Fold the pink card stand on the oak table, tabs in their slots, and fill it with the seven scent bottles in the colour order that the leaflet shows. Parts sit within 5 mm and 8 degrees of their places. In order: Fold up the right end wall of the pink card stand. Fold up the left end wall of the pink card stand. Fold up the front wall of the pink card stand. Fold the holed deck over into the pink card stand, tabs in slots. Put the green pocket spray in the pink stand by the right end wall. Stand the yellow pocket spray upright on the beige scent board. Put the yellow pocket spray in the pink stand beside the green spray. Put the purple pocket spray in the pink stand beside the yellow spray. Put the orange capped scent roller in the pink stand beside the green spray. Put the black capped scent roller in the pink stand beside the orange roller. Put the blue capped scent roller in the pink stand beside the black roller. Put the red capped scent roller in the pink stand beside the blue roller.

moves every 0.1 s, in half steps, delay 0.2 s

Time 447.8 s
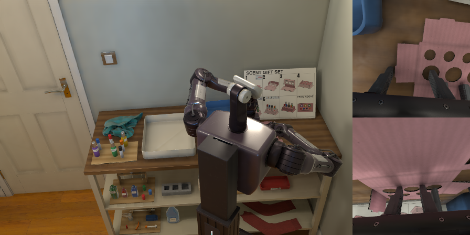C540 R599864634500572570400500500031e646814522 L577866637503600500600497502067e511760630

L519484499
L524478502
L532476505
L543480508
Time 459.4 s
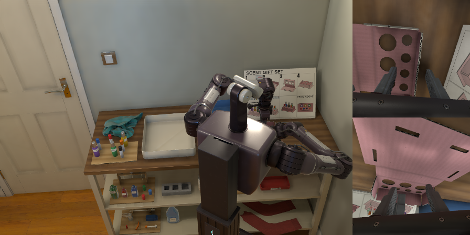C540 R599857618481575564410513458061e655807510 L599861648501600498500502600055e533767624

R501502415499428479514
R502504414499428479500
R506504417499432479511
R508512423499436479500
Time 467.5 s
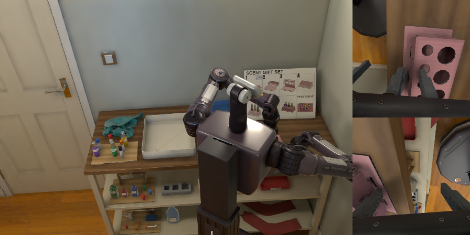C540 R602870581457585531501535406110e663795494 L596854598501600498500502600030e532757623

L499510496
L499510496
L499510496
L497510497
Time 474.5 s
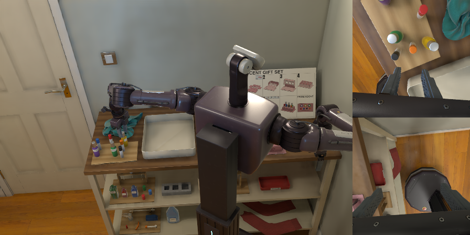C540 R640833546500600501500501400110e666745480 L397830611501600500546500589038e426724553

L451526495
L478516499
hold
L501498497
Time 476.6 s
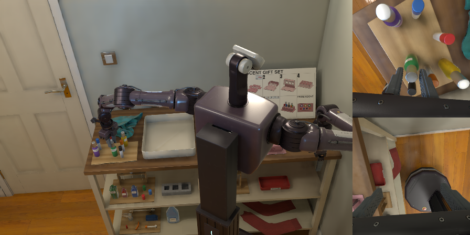C540 R640833546500600500500500400110e666745480 L383844608500600500549500587030e425732562

L500498496500500500481
hold
hold
hold
hold
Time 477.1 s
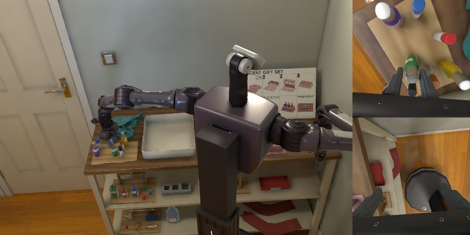C540 R640833546500600500500500400110e666745480 L383845608500600500549500587030e425732562

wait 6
L500496496
hold
hold
hold
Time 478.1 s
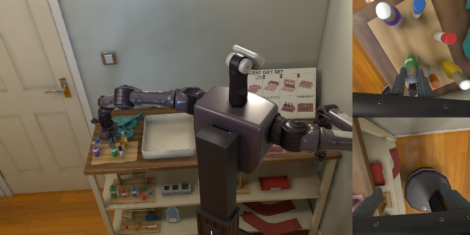C540 R640833546500600500500500400110e666745480 L383845608500600500549500587020e425732562

L502472499
L502442499
L500414496502502499500e506460475
L502398495502504499500e509452473
L511390500500506500500e511446479
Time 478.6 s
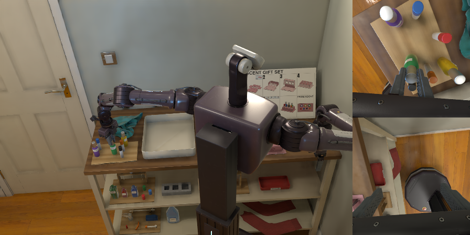C540 R640833546500600500500500400110e666745480 L383839608499600500549500587020e426728560

L529396509499508498500
L567432525499512498500
L603470537499516498500
L620498543500516500500
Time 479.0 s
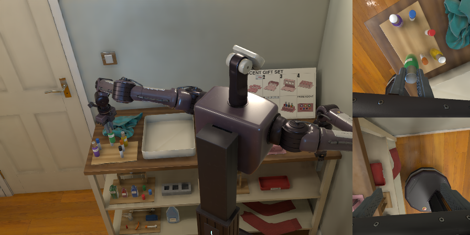C540 R640833546500600501500501400110e666745480 L386816609500600500553500585020e428717554

L623512544500516500500
L621518545501518497500e494518519
L621518545500518496500e491524529
L621514545502518493500e493522539
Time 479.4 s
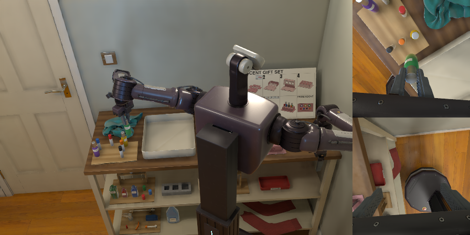C540 R640833546500600500500500400110e666745480 L410814618499600500563501578020e429714553

L622512542501518491500e494522547
L625512539501518491500e496526553
L628512536502518489500e500528558
L631514533501518487500e503530561
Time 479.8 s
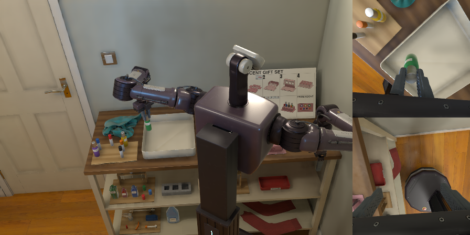C540 R640833546500600500500500400110e666745480 L437817629504600500573497568020e428719561

L633514526501518487500e506532564
L633512515504518488500
L633508509504518488500
L631506503503518490500
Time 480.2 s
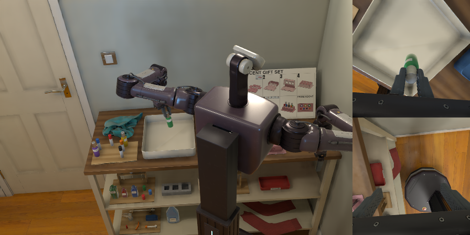C540 R640833546500600500500500400110e666746480 L462820636511599500580491559020e428726574

L632508499504518492500
L629508487504518494500
L630506476505518496500
L626504466504518500500
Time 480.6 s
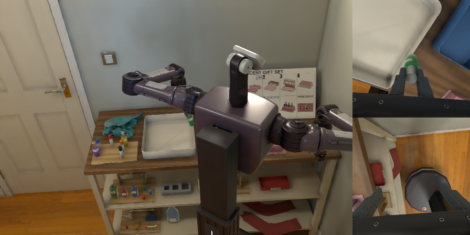C540 R640833546500600501500501400110e666745480 L495823638519598500588483545020e432732588

L623504457503518503500
L619502454504516505500
L616504451503516508500e603544590
L616504451503516509500e624530589
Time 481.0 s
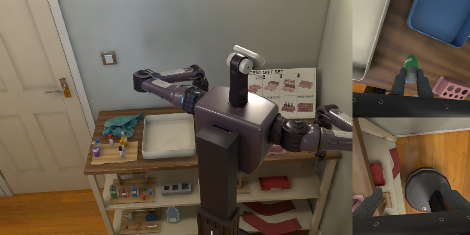C540 R640833546500600500500500400110e666745480 L524825632519598500593482532020e443741606

L614502452503516509500e640506581
L615500453502516510500e655480569
L617496459500516513500e669454553
L621498464500514513500e676442531
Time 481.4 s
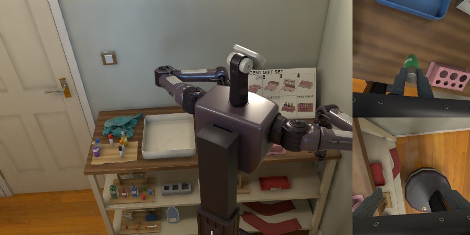C540 R640833546500600500500500400110e666745480 L549826621513599500597487520020e469748625

L625502469502512510500e676436504
L629504474500512506500e669434478
L629504485500510504500e656450460
L619508493501508502500e630484454
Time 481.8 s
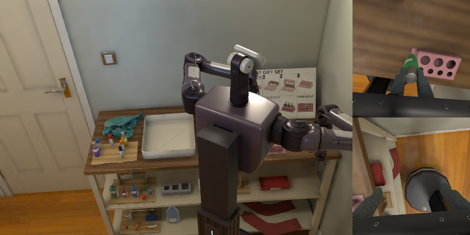C540 R640833546500600501500501400110e666745479 L577826614503600500599497510020e507736632

L604516494502508499500
L574524494501508497500
L548524497
L521516499499502498500
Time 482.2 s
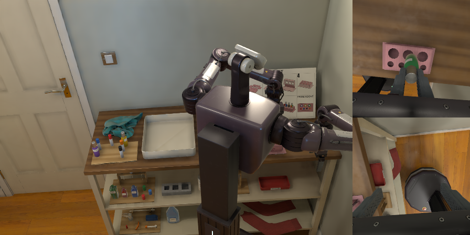C540 R640833545500600501500501400110e666745479 L603829612500600500600500503020e536730622

hold
hold
hold
hold
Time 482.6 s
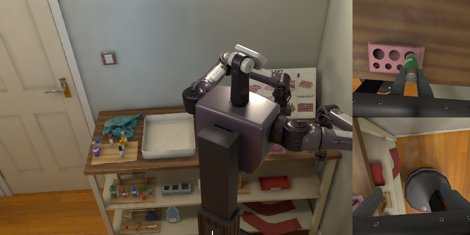C540 R640833545500600501500501400110e666745480 L610832612501600500600499501020e542733619

hold
L496498500
L494498500
hold
hold
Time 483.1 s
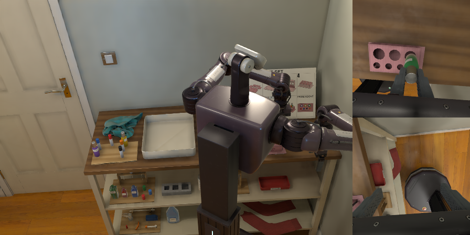C540 R640833545500600501500501400110e666745479 L610832612501600500600499501020e542733619

hold
L494502502
L493506505
L492510503
L496512500
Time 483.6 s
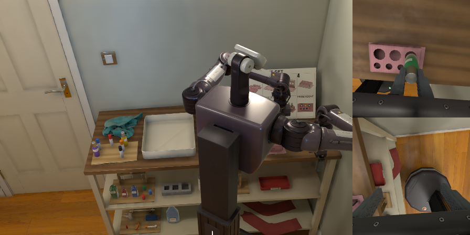C540 R640833545500600501500501400110e666745479 L610833612501600500600499501020e541733619

L497514499
L497514499
L497508499
hold
